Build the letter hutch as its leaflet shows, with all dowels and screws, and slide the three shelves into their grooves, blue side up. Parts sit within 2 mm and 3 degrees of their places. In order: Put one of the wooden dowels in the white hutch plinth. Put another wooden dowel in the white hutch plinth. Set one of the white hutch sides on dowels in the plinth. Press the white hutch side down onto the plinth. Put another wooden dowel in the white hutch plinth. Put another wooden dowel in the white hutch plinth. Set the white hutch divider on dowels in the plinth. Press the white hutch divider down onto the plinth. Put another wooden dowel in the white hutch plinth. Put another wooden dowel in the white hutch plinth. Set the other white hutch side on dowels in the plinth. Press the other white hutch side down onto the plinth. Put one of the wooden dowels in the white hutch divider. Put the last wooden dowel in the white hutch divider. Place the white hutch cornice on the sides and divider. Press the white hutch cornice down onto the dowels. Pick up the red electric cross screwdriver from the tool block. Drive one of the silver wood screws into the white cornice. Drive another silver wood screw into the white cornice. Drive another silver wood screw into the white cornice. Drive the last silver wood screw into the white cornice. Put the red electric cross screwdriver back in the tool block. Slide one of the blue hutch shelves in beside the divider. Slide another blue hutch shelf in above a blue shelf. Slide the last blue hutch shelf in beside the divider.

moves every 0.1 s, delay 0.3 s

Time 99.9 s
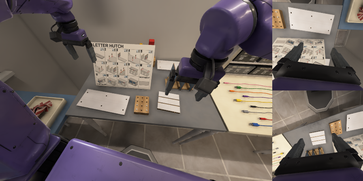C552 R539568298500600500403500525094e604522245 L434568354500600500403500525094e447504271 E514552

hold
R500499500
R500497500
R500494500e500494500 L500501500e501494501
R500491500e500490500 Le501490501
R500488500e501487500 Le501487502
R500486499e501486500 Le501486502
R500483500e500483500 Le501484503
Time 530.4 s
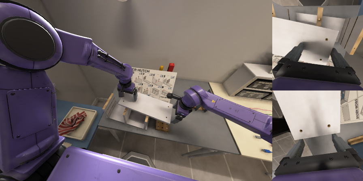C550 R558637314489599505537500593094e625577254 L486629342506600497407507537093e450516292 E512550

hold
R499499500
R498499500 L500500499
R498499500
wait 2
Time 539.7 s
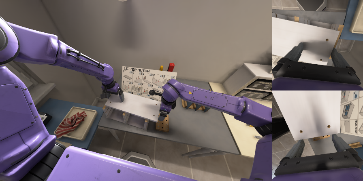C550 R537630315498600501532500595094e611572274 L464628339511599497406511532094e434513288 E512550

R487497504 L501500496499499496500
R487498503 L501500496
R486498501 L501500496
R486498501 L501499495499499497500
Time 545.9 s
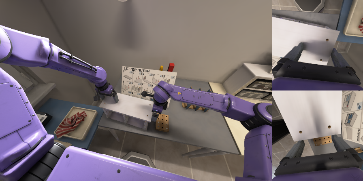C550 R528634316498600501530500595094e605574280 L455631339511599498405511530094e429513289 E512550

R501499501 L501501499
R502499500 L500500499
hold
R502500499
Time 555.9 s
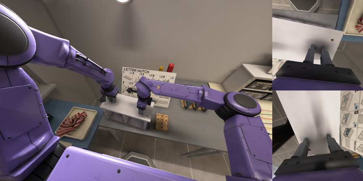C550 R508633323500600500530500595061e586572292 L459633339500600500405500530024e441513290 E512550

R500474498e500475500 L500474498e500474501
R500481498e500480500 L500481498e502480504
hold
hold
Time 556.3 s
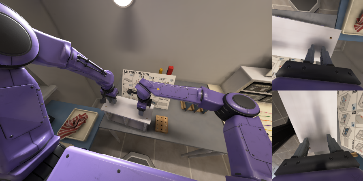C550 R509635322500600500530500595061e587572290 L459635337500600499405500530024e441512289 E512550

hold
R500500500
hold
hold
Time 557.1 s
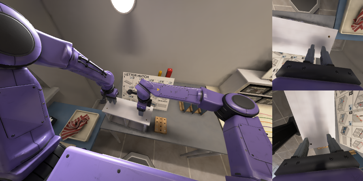C550 R509636322500600500530500595061e587574291 L458636338500600500405500530024e441514291 E512550

R543486517500498500500 L486496498
R546485519500498500497 L483495497500500500503
R546484520500498499500 L480494497
R546485520500498499500 L478493497500500500503
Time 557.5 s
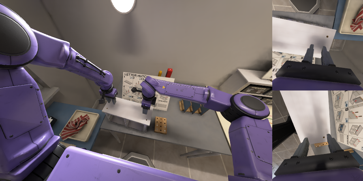C550 R519633326500600500529500596065e595571287 L456635337500600500405500530029e439513289 E512550

R546484519500498499500 L476493496
R547484518500498500500 L476492497500500500503
R547483518500498500500 L477492496
R547483518500498500504 L477492496500500501503
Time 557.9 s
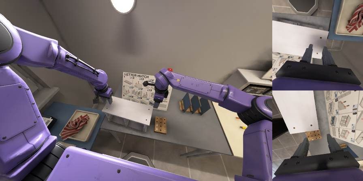C550 R536627333500600500526500597062e603567281 L448633336501600500405501530035e434511286 E512550

R547483518500498499500 L478492496
R547484518500498499500 L479493497
R546484518500498499500e508495491 L483494497
R543485517500498500500 L486496498
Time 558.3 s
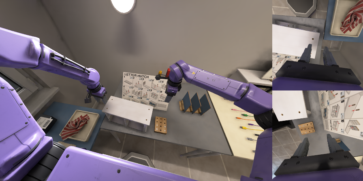C550 R553621340500600500523500597066e609563275 L439630335500600500405500530041e429510282 E512550

R533489513500498500500 L490497499
R523493509500499499503 L494498499499500500505
R511496505 L497499499
R504498502500500499496 L498500499500500500497
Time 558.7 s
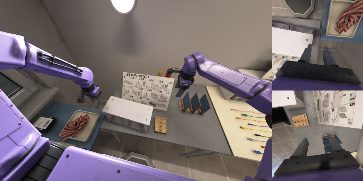C550 R570615346500600500521500598066e611561272 L433628334500600500405500530041e426509280 E512550

hold
R500500500
hold
hold
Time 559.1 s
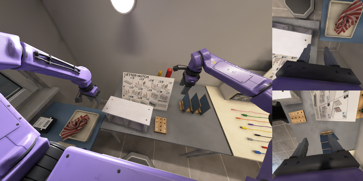C550 R574614348500600500520500598064e611561272 L432627334500600500405500530043e425509279 E512550

hold
hold
B503500500
L500500500 B513500500
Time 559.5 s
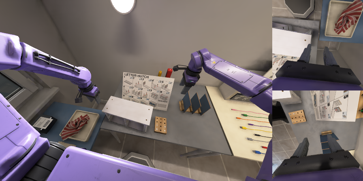C550 R574614348501600500520500598064e611560272 L432627334500600500405500530043e425509279 E512550

B527500500
B540500500
B550500500
B558500499
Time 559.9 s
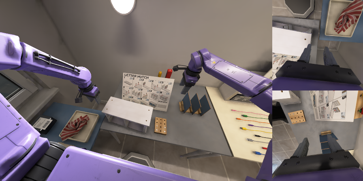C550 R575613349501600501520499598064e612561275 L432627335500600500405500530043e426509282 E512550

B562500499
B562500500
B559500500
B552500500
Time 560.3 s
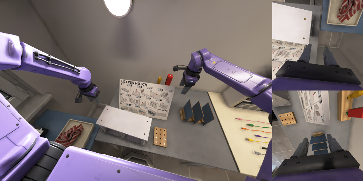C550 R574614348501600500520500598064e610560269 L432627334500600500405500530043e424509276 E512550

B541500500
B528500500
B515500500
hold
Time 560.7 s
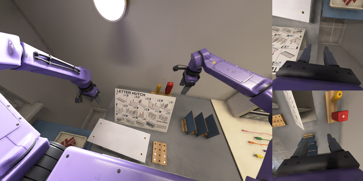C550 R574614347500600500520500598064e611560271 L432628333500600499405500530043e425509278 E512550

hold
hold
hold
hold
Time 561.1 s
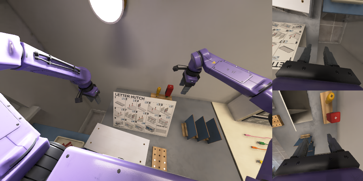C550 R574614348501600500520500598064e611561273 L432627334500600500405500530043e425509280 E512550

R499503505
R497504508
R494507516
R493511525
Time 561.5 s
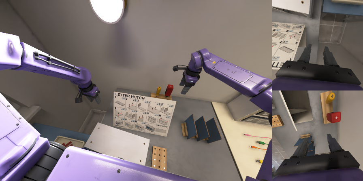C550 R574614348501600500520500598064e611561272 L432627334500600500405500530043e425509279 E512550

R492515532500499500500
R492517535
R491517535
R491518532
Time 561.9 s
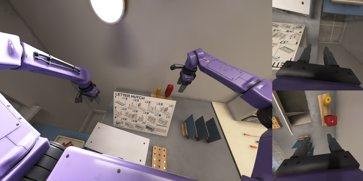C550 R572618357500600500520500598064e604562279 L432627334500600500405500530043e425509280 E512550

R491522527
R492527522
R495531516
R498532510
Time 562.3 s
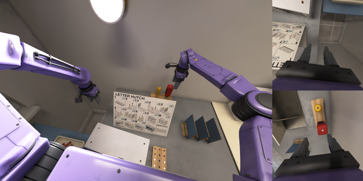C550 R569624368500600499519501598064e592567288 L432627334500600500405500530043e425509279 E512550

R500526504
R501518501
R500508500
hold
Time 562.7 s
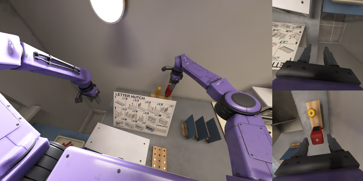C550 R568635373500600499519501598064e586572291 L432627334500600500405500530043e425509279 E512550

hold
R499502499
R500505499
R499509498500500501500
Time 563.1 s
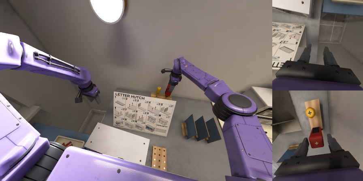C550 R568638373500600500519500598064e585574291 L432627334500600500405500530043e425509279 E512550

R500512498
R499515498
R500517498
R500518499
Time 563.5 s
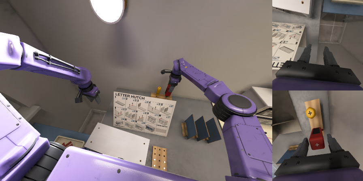C550 R567641372500600500519500598064e586575291 L432627334500600500405500530043e425509279 E512550

R500517500
R500517499
R499516499
R499512499
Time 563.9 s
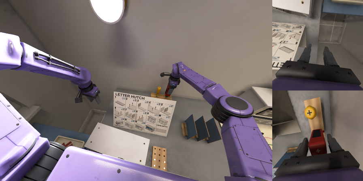C550 R567646372500600500519500598064e586578291 L432627334500600500405500530043e425509279 E512550

R499508500
hold
hold
R501500500
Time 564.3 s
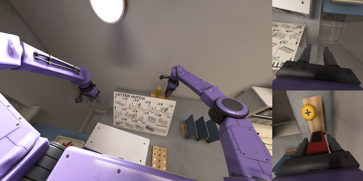C550 R567652372500600500519500598064e585581291 L432627334500600500405500530043e425509279 E512550

hold
hold
R500500500
hold
R499500500500499500460
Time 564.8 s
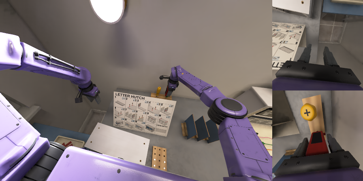C550 R567652372500600500519500598064e585581291 L432627334500600500405500530043e425509279 E512550

R500500500500499500460
R500500500500500500460
R500500500500500500490
R500500500500500500490
R500500500500500500490
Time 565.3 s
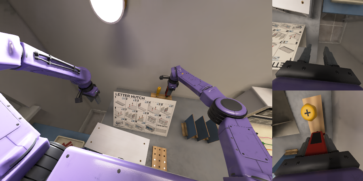C550 R567652372499600500519500598046e585581291 L432627334500600500405500530043e425509279 E512550

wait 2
R500495500
R501489500
R500478501
R500469501
R499461500
R500458500
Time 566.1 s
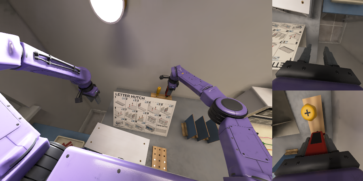C550 R567650372499600500519500598046e585580291 L432627334500600500405500530043e425509279 E512550

R501458499
R503461496
R509468488
R517476480
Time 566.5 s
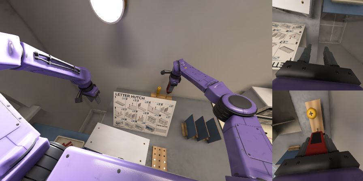C550 R567637372500600500519500598046e587572291 L432627334500600500405500530043e425509279 E512550

R524482473
R526485470e538493475
R527486469
R526487470
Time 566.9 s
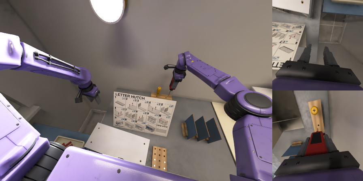C550 R570627368500600500519500598046e593567287 L432627334500600500405500530043e425509279 E512550

R525486470
R523486470
R518487468
R511487465
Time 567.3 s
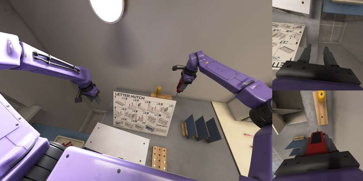C550 R581620356499600501519499598046e609563275 L432627334500600500405500530043e425509279 E512550

R503488463
R499487462
R497486461
R497485461
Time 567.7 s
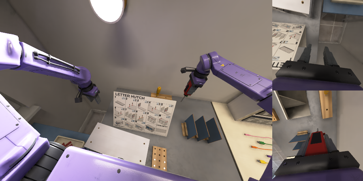C550 R587616344499600501519500598046e618561264 L432627334500600500405500530043e425509279 E512550

R497486461
R498488461499501500500
R500492459499504500500
R501495459499508500500
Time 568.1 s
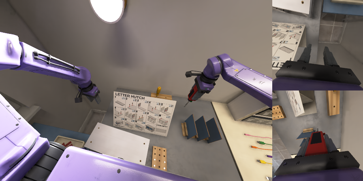C550 R586611330500600501519499598046e624560253 L432627334500600500405500530043e425509279 E512550

R503498458500511500500
R504499458500513500500
R505499458500513499500
R504500459499512499500
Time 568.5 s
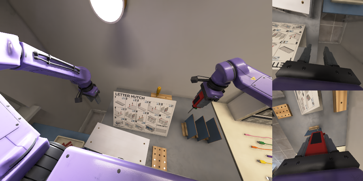C550 R586608316500600501525500597046e628561241 L432627334500600500405500530043e425509279 E512550

R503500460499512500500
R503501463499511500500
R502500472499509500500
R501500481499506500500
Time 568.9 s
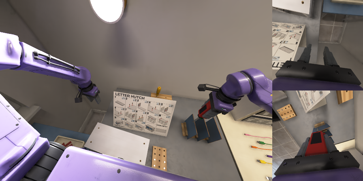C550 R587608302500600501538499592046e631565231 L432627334500600500405500530043e425509279 E512550

R500500491
hold
R499499499
hold
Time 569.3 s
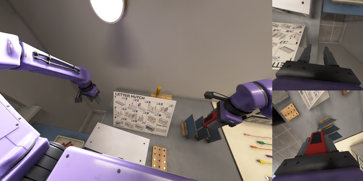C550 R588609291500600500549499587046e631569221 L432627334500600500405500530043e425509279 E512550

hold
hold
R500499500
B498500495
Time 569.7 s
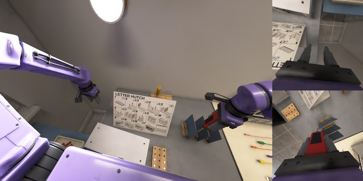C550 R588609290500600500550500587046e631569220 L432627334500600500405500530043e425509279 E512550

B491500481
B484501463
R501498495 L501498497 B480501453
B481501456
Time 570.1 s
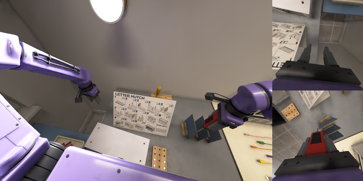C550 R588609290500600500550500587046e631569217 L432627334500600500405500530043e426509278 E512550

B487500472
R498499503 B492500490
L497503504 B487500500
L497503504 B474500502
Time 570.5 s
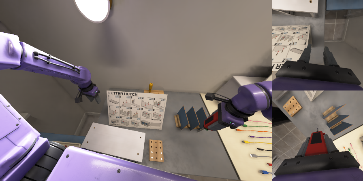C550 R588609290500600501550500587046e631570220 L432626335500600500405500530043e425509281 E512550

B459500501
B448500500
B442500500
L499497494 B440500500
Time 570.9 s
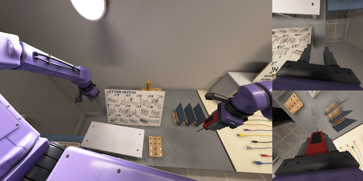C551 R588609289500600499550501587046e631569214 L432628333500600498405501530043e424509272 E512550

B443500500
B451500500
B463500500
B477500500
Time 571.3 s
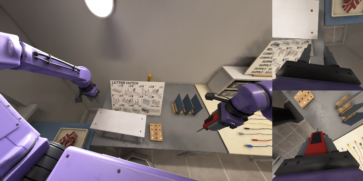C550 R588609291500600501550499587046e631570222 L432626335500600500405500530043e425509281 E512550

B490500502
B497500510
B498500524
B496500541
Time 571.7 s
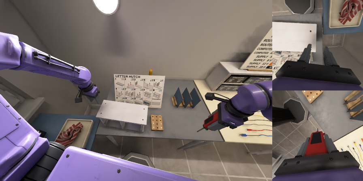C550 R588609290500600501550499587046e632570221 L432627334500600500405500530043e425509280 E512550

R497498499 L497500498 B493500555
R496497497 L496499496 B492500564
B491499570
B490499573
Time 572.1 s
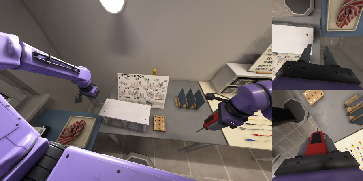C550 R588609290500600500550500587046e631569221 L432627333500600499405500530043e423509276 E512550

B490499572
B492499566
B493500558
B494500546
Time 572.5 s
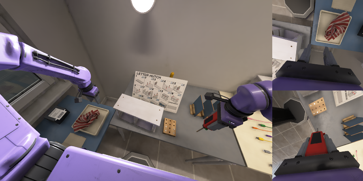C550 R588609290500600500550500587046e631569223 L432627334500600500405500530043e423509276 E512550

B496500532
B498500516
R502499500 L503500501
hold
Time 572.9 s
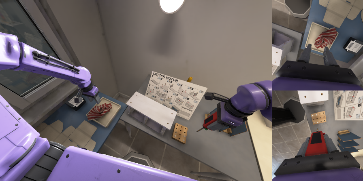C550 R588609290500600500550500587046e632569221 L432627334500600500405501530043e425509278 E512550

R501499499
hold
hold
hold
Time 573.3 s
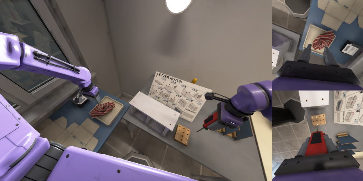C550 R588609290500600500550500587046e631569220 L432627334500600500405500530043e425509279 E512550

hold
E499499
E487498
E463496
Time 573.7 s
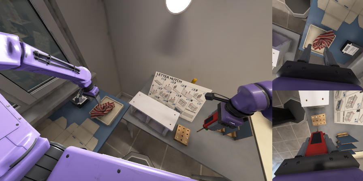C550 R588609290500600500550500587046e632569220 L432627334500600500405500530043e425509279 E512550

E435494
E419493
E425494
E450496
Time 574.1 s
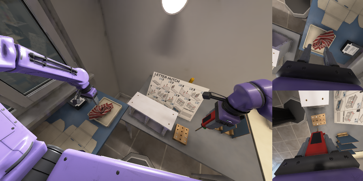C550 R585609294500600500545500589046e632570226 L427627331500600500403500526043e423509275 E509550

hold
hold
hold
hold
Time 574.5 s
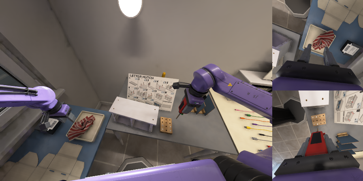C548 R561610318500600500515500599046e627570268 L400628303500600500400500494043e413510249 E491548

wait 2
L502501502500500498500
R500500500 L505503505500501495500
R500502499 L510505511500501490500
R500504499 L514507516501501486500
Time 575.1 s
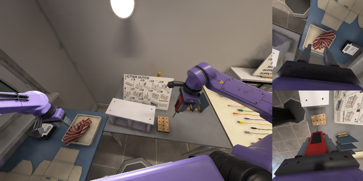C548 R559610319500600500513500599046e626570271 L399628301500600500400500492043e412510248 E490548

R499506499 L517509520501502483500
R500508500 L519509522501502482500
R500510500 L520509523500502481500
R500512500 L521508523500502481500
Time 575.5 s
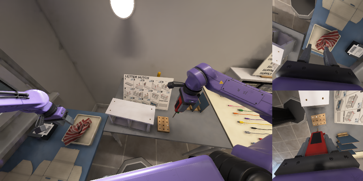C548 R559611319500600500513500599046e626570270 L402629305511599500401511493043e406513249 E490548

R500513499 L520508523501502481500
R500514499 L519508523501502481500
R501515499 L519508522501502481500
R501515499 L519508522501502480500
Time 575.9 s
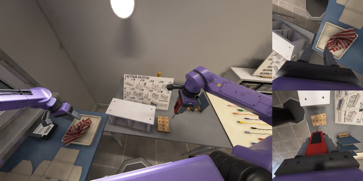C548 R559615319500600500513500599046e627572270 L410633314537593499407537496043e391526254 E490548

R501515499 L519508522501501480500
R501515499500501500500 L518508522501501481500
R500515499 L518508522501502481500
R500515500 L518507522501502481500
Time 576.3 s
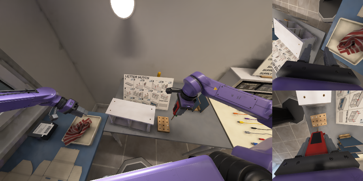C548 R560620319500600500513500599046e627573269 L417636321556583498417556499043e385536259 E490548

R500515500 L519507522501501481500
R500514499 L519506522501501481500
R500514499 L518506521501502481500
R500514499 L518506519501502480503
